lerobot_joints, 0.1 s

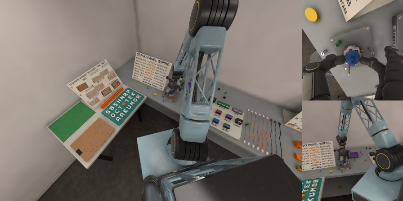R joints 19 37 2 120 -3 23 52, 590 -172 62, 0 0 -100, 38 -92 0, 37, tips 0 -31 158, 30 100 174, 0 29 160, -30 94 176. Torso joints 502. Base. Camera 9 186 872, 54 -13 -83, -24 -97 0
{"j1.pos": 19.4, "j2.pos": 36.9, "j3.pos": 1.6, "j4.pos": 119.9, "j5.pos": -2.7, "j6.pos": 23.0, "j7.pos": 52.0, "grip.pos": 24, "thumb_x.pos": 0.0, "thumb_y.pos": -31.3, "thumb_z.pos": 158.1, "index_x.pos": 30.3, "index_y.pos": 100.2, "index_z.pos": 174.4, "middle_x.pos": 0.0, "middle_y.pos": 28.5, "middle_z.pos": 159.9, "ring_x.pos": -30.3, "ring_y.pos": 94.3, "ring_z.pos": 176.4, "t1.pos": 502.1, "forward.pos": 0.0, "left.pos": 0.0, "turn_left.pos": 0.0}

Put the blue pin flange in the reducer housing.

{"j1.pos": 19.4, "j2.pos": 37.6, "j3.pos": 1.7, "j4.pos": 119.7, "j5.pos": -2.9, "j6.pos": 22.5, "j7.pos": 51.7, "grip.pos": 14, "thumb_x.pos": 0.0, "thumb_y.pos": -25.3, "thumb_z.pos": 155.6, "index_x.pos": 30.3, "index_y.pos": 100.7, "index_z.pos": 174.2, "middle_x.pos": 0.0, "middle_y.pos": 18.5, "middle_z.pos": 156.0, "ring_x.pos": -30.3, "ring_y.pos": 94.2, "ring_z.pos": 176.5, "t1.pos": 502.1, "forward.pos": 0.1, "left.pos": 0.0, "turn_left.pos": 0.0}
